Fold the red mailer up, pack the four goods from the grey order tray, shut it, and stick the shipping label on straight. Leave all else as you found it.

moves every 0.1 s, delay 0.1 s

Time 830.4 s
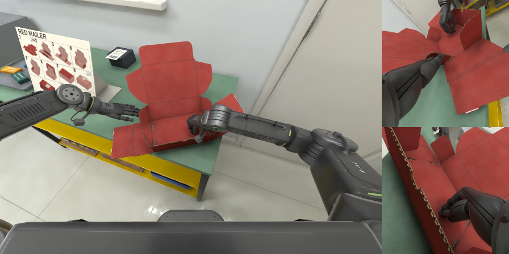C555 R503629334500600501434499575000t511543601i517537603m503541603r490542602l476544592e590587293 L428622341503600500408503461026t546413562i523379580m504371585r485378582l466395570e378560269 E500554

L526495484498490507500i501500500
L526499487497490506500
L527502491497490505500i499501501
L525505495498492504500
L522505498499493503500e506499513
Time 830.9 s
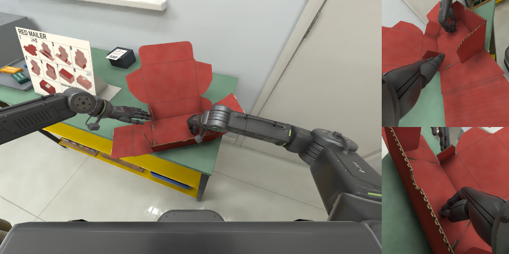C555 R503629334500600501434499575000t511543601i517537603m503541603r490542602l476544592e590587293 L438620335494600496415493448025t546413562i523379581m503372586r485378582l466395570e378558269 E500554

L515504499499496502500
L509502499499498501500
hold
Lm501499499
hold
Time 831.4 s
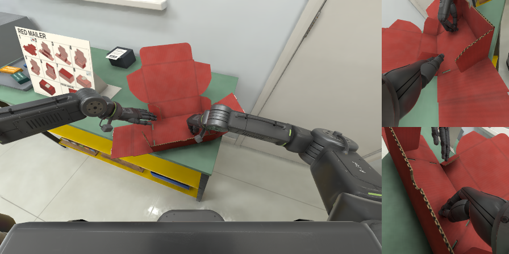C555 R503628334500600501434499575000t511543601i517537603m503541603r490542602l476544592e590587293 L444621335491599494418490443025t546413562i522379581m503371586r485378582l466395570e379557273 E500554

hold
hold
hold
L494500498500501500500
L486501497501503499500
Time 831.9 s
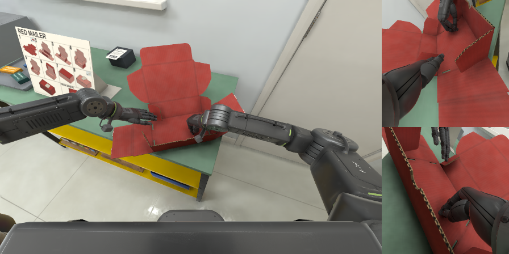C555 R503628334500600501434499575000t511543601i517537603m503541603r490542602l476544592e590587293 L444621335491599494418490443025t546413562i522379581m504371586r485378582l466395570e379557273 E500554

L475502495501505497500m500500499
L467503495502507496500
L462504501503508495500
L462503508504508494500m499500500
L467494511503506495500
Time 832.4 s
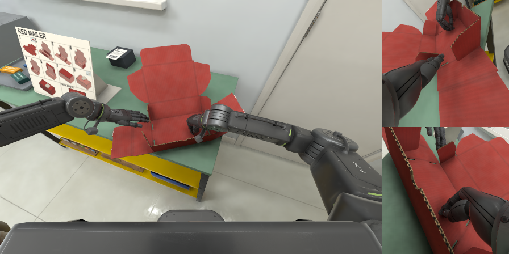C555 R503628334500600501434499575000t511543601i517537603m503541603r490542602l476544592e590587293 L434622333495600497414494449025t546413562i522379581m504371585r485378582l466395570e376557266 E500554

L473483510502504497500
L481471509m500500501
L488465508500500500500
L495461510
L501460511500498500500
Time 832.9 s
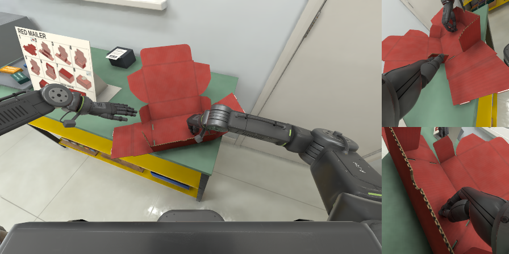C555 R503628334500600501434499575000t511543601i517537603m503541603r490542602l476544592e590587293 L423615338500600500411500454025t546413562i522379581m504371585r485378582l466395570e375556262 E500554

L506463512500499500500e503490510
L510467513500501499500
L516478512501507496500
L521488510501513494500
L525496507502517493500
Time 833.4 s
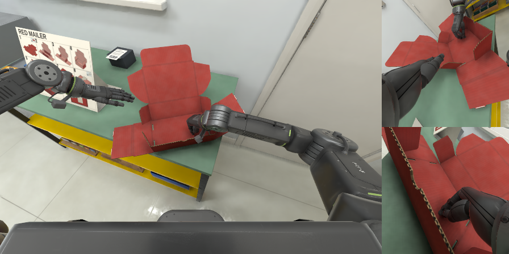C555 R503629334500600501434499575000t511543601i517537603m503541603r490542602l476544592e590587293 L425601343502600500410502456025t546413562i522379581m504371586r485378582l466395570e376553266 E500554

L527498507502519492500
L528499507502519492500
L527499507502519492500
L527499507502519492500
L526499507502519492500e517505525
